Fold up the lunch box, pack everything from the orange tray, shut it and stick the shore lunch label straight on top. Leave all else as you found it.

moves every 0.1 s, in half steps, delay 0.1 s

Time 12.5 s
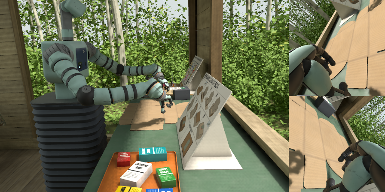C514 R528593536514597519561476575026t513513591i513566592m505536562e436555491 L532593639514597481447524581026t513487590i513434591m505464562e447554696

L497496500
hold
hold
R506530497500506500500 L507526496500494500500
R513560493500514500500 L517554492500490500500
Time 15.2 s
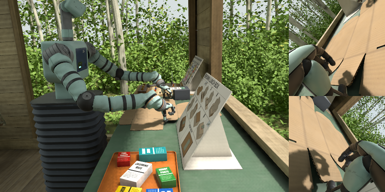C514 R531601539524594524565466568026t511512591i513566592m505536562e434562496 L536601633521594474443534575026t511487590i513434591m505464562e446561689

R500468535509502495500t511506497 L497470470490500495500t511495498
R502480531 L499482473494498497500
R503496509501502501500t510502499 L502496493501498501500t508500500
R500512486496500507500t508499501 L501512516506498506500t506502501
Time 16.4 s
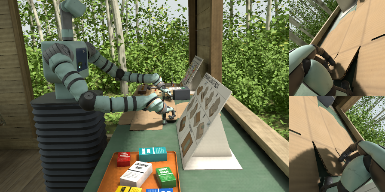C514 R531609538519596521567472568026t517513591i513566592m505536562e435563498 L536609634517596478442528577026t516488591i513434591m505464562e447562687

R499498501t496500500
Lt498500500
hold
Lt500499500
R498496507503500497500t499500500 L499494493499498499500
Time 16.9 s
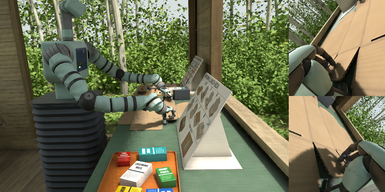C514 R531609539519596521567472568026t512513591i513566592m505536562e435563498 L536609634518596477442529576026t512488591i513434591m505464562e447562686

R498492518506500494500t500500499 L499492482493498496500
R499482525510500490500 L496484476490500493500t501500500
R498468524512500486500t501500500 L495468477488500490500
R498454524512500486500t502500500 L494454476486502488500
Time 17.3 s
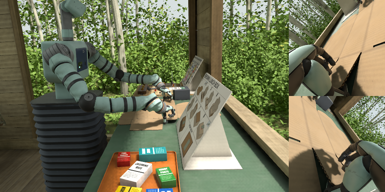C514 R531607542523594525566466567026t512513590i513566592m505536562e434564499 L536607630521594474443534575026t512487591i513434591m505464562e446563685

R501444533512498489500 L494448467488504490500
R505446543509492492500t502501500 L497450459490508493500
R507456551504484496500 L501458449494516497500
R511472558499478501500 L503472439501522501500
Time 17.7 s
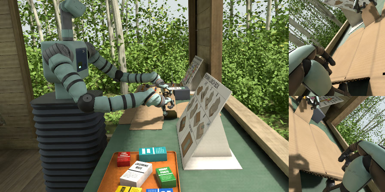C514 R532597550530590533561456566026t513513590i513566592m505536562e434565500 L536597623526590465448544573026t513487591i513434591m505464562e445564685

R514488567494476506500 L503488431507524504500
R511502567491480508500 L502500432511520506500
R507514560487486510500 L500514439515514507500t502498499
R502528548483492511500 L496528449517506509500t502498499
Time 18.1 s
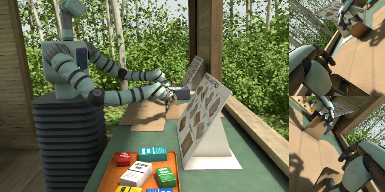C514 R535594564521592534551460576026t514513591i513566592m505537562e444560508 L536595608518592465459539582027t512488591i513434591m505463562e454560676

R500540535480498511500 L495544460520502509500
R499544523481500509500 L496550476520500509500t502498499
R500544508486500508500t499500500 L496556487515498507500m499502508
R501532501491500505500 L496554493508498506500t503498499m499505509
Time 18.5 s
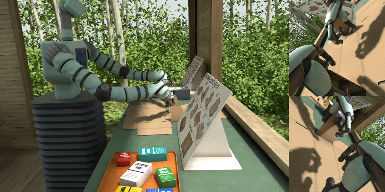C514 R535603572512597522550475583025t514513590i513566592m505536562e450557516 L536601601511597478460525588028t512488590i513434591m506460552e460556667

R506516500 Lt504498499m500503514
L497548497t505497499m500502517
R504500499 L506502497500500500500t504498500m500501520
Lm500500522
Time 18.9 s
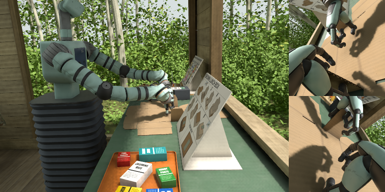C514 R534607572510598518551479584025t513513590i513566592m505536562e451557519 L536602600510598483460519589027t512488590i513434591m505462549e461554665

Lt503498499m499498520
Lm499497518
Lt501498498m499497519
L500518503t501498498m499497519
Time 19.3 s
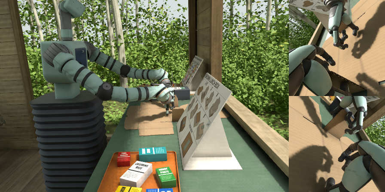C514 R534607572510598518551479584025t513513590i513566592m505536562e451557519 L537600600511598484460519590027t514488591i513434591m506463556e462554666

L500518503
L498518504m498498519
L498518504m499498518
L500516503
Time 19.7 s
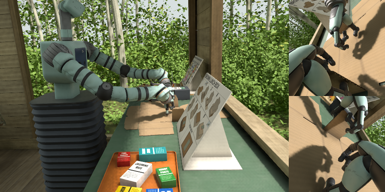C514 R534607572510598518551479583025t513513590i513566592m505536562e451557519 L536599600511598484460519590027t514487590i513434591m505462559e462554666

L500516503m499498518
L498516504t500499499
Lm499498516
L498516504t501500499m500498515
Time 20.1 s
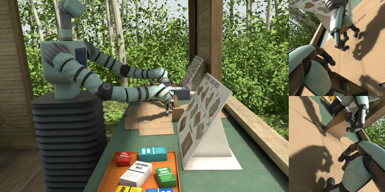C514 R534607572510598518551479584025t513513590i513566592m505536562e451557519 L536598600511598484460519590026t514487590i513434591m504462562e462553667

R501500499 L500516503t500500499
R492500491491496505500 L498516504t500501500
R478500480483492511500
R472500474477492514500 Lt500501500
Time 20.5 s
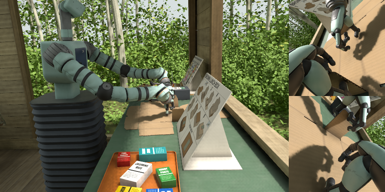C514 R533607570507599514550484585025t513513590i513566592m505536562e451556517 L536598600511598484460519590027t514487590i513434591m504462563e462553667

R470502474477492514500 Lt499501501
R475504482484494509500 Lm500499513
R486508491493496504500
R493512496
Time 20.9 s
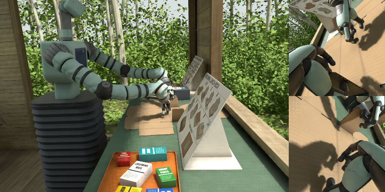C514 R527608565500600501546499589025t513513590i513566592m505536562e451555513 L536598600511598483460520590027t513488591i513434591m504462563e462553667

R496516498 Lm500500512
R496516498
R496518498
R496520498 L500510506487496498500m500501512
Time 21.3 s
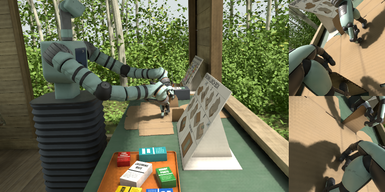C514 R526611564500600501546499589025t513514590i513566591m505536562e450556513 L536598600511598483460519590027t513488591i513434591m505462563e462553667

Rt500499501i500500501 L501502507472492494500
L501498507468490492500m500500510
Rt501498501 L503498506469488491500m500500509
Ri500500502 L506506483t500499499m500501507
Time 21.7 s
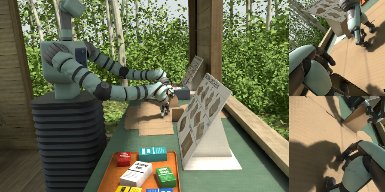C514 R526611564500600501546500589025t513514590i513566590m505536562e450556513 L537595600516593467457537582028t513489591i513434591m505463569e456560670

L508518456500496503500
Rt502498501i500500502 L511536445513498507500m500502504
L516554449517498512500t502495498m500503501
Rt503497501i500500502 L515562469517498512500t502495498m500505498
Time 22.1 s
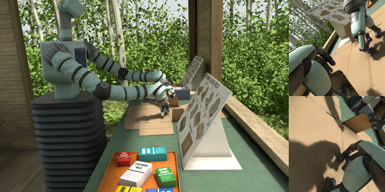C514 R525611565500600501546499589025t511514590i513566590m505536562e450556513 L537597592517593468455536582032t512491591i513434591m505460573e459558664

L512552483514498509500t501498499m500504496
Ri499500503 L506536492513500507500t501500500m500502492
L500528494508500506500t500501501m500500493
L497520497m500499495
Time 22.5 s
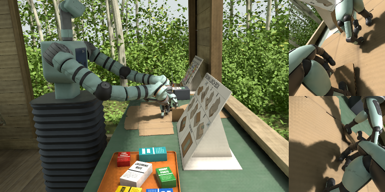C514 R526611565500600500545500589025t513513590i514565591m505536562e450556513 L539608588509597479452523585024t514486590i513434591m505465570e463554652

Rt503498501i499502502 L499520499m500499497
L501518499500500500500t500502501m500499497
Lt500503501
Rt504497501i499503502
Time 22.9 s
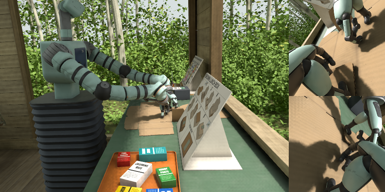C514 R526610565500600501546499589025t512513590i513565591m505536562e450556513 L539608588508598483452519586024t513486590i513434591m505464563e464552650

R497518497 L503500497493500498500t500503501
R497516497 L506480497489500494500t500503501
R496516498 L506458500487498493500t500503501
R493514501t504497501i499503503 L500444508
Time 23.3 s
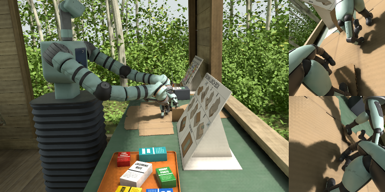C514 R526610565500600501545499589025t513513590i513565591m505536562e450556513 L540607587510597480453523585027t513488591i513434591m505464562e463553652

R486514511499504501500i499504503 L491444528497502500500
R478514523499506501500 L485446548t500499500
R474514533501506501500 L477454555501504501500
R474514536501504501500 L472466552506506503500t500498499
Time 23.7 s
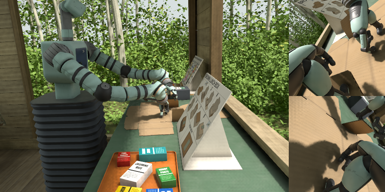C514 R524610567499600500548500588026t513512591i513564591m505536562e449557512 L539595592511597477453526584029t513490591i513434591m505464562e462554663

R474514536499504501500i499505502 L464476540511508506500e497484549
R475514535499506501500t503500501 L453486528515510510500
R477514530i499505502 L451490521518512510500
R479514528500504500500i499505502 L453492517518512510500
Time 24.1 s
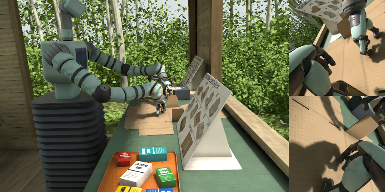C514 R520610573499600501551500586027t514511591i513565592m505536562e448559513 L531590601507598484457517589027t513488590i513434591m505464562e461551675

R485514519t502501501i499505502 L469494510513508507500
hold
hold
Rt502501501
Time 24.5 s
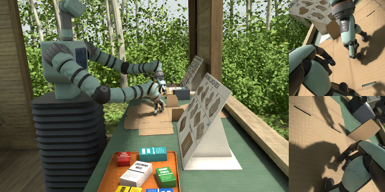C514 R518610577500600501553499585027t514512591i513566591m505536562e447560513 L524589604502600493461507592027t513488590i513434591m505464562e461549678

L500498503501500501500
hold
R493508501500498500500t501501500 L491498505500498500500
R487492493503494500500 L471498516499492499500
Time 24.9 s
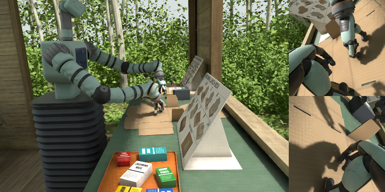C514 R518610577500600501553499585027t514512591i513566592m505536562e447560513 L524589604501600494461506592027t513488590i513434591m505464562e461549679

R482478487504492499500t501501500 L451496527497486497500
R478466480504492496500t499500500i500499500 L441496531497486494500
R473464468507494496500i501496498 L441498528496488496500
R466472447510498496500 L447502523494492497500
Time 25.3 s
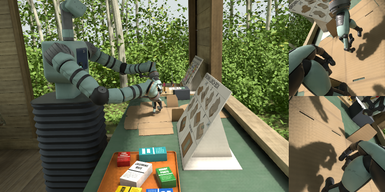C514 R515607574501600504548496587027t515513591i512570593m505536562e444560507 L516589610505600492454509588027t513488590i513434591m505464562e454551689

R459478428511502495500t499500500 L456506517494494497500
R457482417511504495500 L463510516494494497500
R456486413510504496500 L466512516494496497500
R451490411510504496500 L466514516494498497500
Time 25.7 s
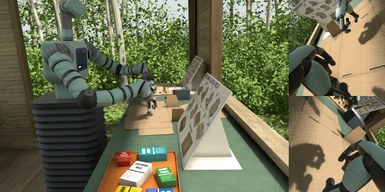C514 R507601560506599511549487586026t513513591i513566591m505536562e433560493 L506590614508599489449514585027t513488590i513434591m505464562e445555697

R451492411510504496500 L463516519494496497500
R454494414507504496500 L457518519494496497500
R457500417506504497500 L451524521494496497500e444522520
R457512417504504499500 L444536525496496498500e433524522
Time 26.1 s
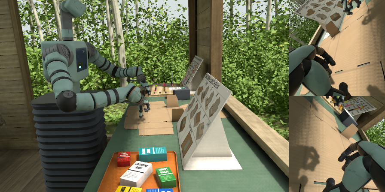C514 R496600539510598518551479583026t513513591i513566591m505536562e412556477 L497595618511598484447520582027t513488590i513434591m505464562e432560704

R457522420504504499500 L437544527496496498500e427522522
R461528432504504499500 L443546524e432520518
R470530451 L457542519499498499500e447514508
R485528478 L479534509
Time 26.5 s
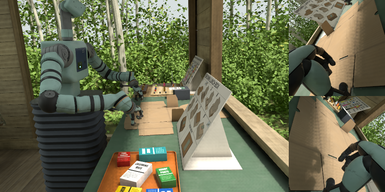C514 R487605523512597521553476581026t513513591i513566591m505536562e400556473 L485604623513597482445523580027t513488590i513434591m505464562e418564708

R494524497 L494526503
R499518501 L499520499
R500510506 L500510494
R497504508 L499502490
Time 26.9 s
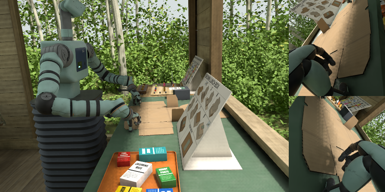C514 R486609522512597521553476581026t513513590i513566591m505536562e399557474 L483610624513597481445523580027t513488590i513434591m505464562e416565707

R497504514 L500500486t501500500
R498504518 L502500484
R496504525t502500500
R491502531501502499500 L497498506
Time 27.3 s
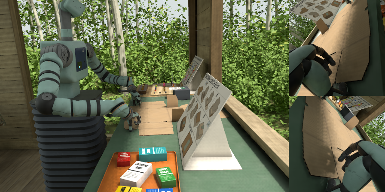C514 R486610524512597520553476581026t511513590i513566591m505536562e400558475 L483610621513597482445523580026t513488590i513434591m505464562e417567705

R482502536503504500500t504501500 L494498520499504501500t502500501
R472502543503506500500t506502500 L491498531497506500500
R466502549501506499500t507502500e476518509 L488498539499504499500
R466502551501506499500t508502500 L486500541500504500500
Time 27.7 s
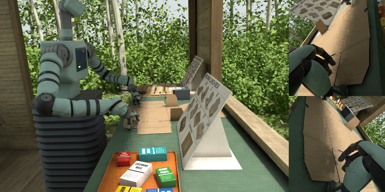C514 R483609529512597520555477580027t509512590i513566591m505536562e398558475 L483610625513597481447523582028t511489591i513434591m505464562e417563708

R469502549503508500500t509502500 L486500538499506501500t504498500
R472502546t509503500 L489500535497506500500t504498499
R478502540503504500500 L492500527
R487502527503504500500t509504499 L495500513t505498499
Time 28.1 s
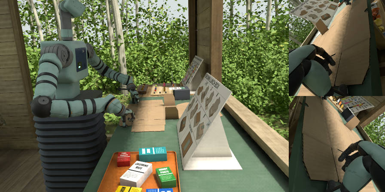C514 R476609539514597519558477578027t511511591i513566591m505536562e393562477 L480610635512597481451523584028t512489591i513434591m505464562e415554716

Lt505497499
Rt510505499
hold
R496500507 L497498500t506497499
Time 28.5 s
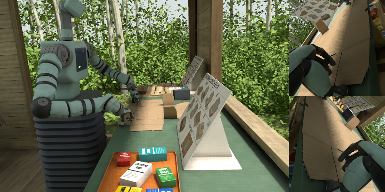C514 R475609540514597519559477577027t511512591i513566591m505536562e393562477 L480610636512597481451523584028t512489591i513434591m505464562e414553717

R497498500t510505499 L498496507
R500488497 L501484510499500501500t506497499
R507466499501500499500t506505499 L506462503500502500500t504497499
R518450502501496499500t503505499 L516450488503504500500t502498499
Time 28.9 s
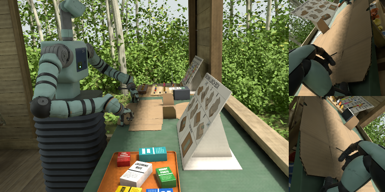C514 R475609540513597519559476577026t518513590i513566591m505536562e393561476 L480609638512597480451523584026t516488591i513434591m505464562e415552718

R534448507504496499500t500504499 L529458467506506503500t500498499
R551454507507496496500t498502500 L541470447511506506500t499499500
R565462505509496495500t494498501 L549476429518506510500t497501501
R572468503510496493500t494496501 L552480418521506510500t497502501
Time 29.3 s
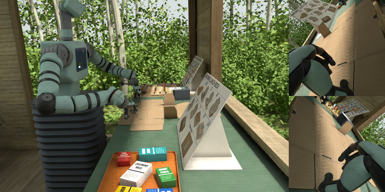C514 R483599541515596522556473578022t520517589i513566591m505536562e401558475 L486601631509598485454518587024t517486590i513434591m505464562e425550715

R575474503510498493500t495497501e554514526 L552482412520506509500
R573478505509498492500t497498500 L550484411515506507500t498501500
R569484506509496492500 L549492415510506505500t499501500
R568490510507496493500 L550502419506506500500e556508408
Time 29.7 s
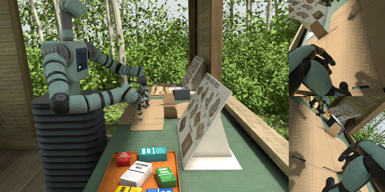C514 R500593542518594530553465578025t514514591i513566591m505536562e413560479 L497598613500600499457501590026t514487591i513434591m505464562e448552697

R568494513504498496500 L552516421501506499500e544514404
R569498515504498496500 L552528424499506499500
R569502515504498496500 L546536429499504499500
R565500516503498497500 L536536439500504497500
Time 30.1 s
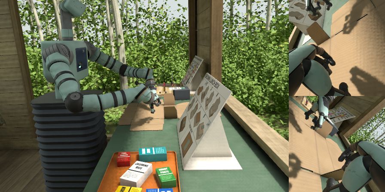C514 R516592545520591535549459577026t513513590i513566591m505536562e426561488 L509602595499600502462498593026t513488591i513434591m505464562e459553676

R556502516502500496500 L521530455
R545504515 L509526472
R532500516500502497500 L503524486
R521498519 L499522496
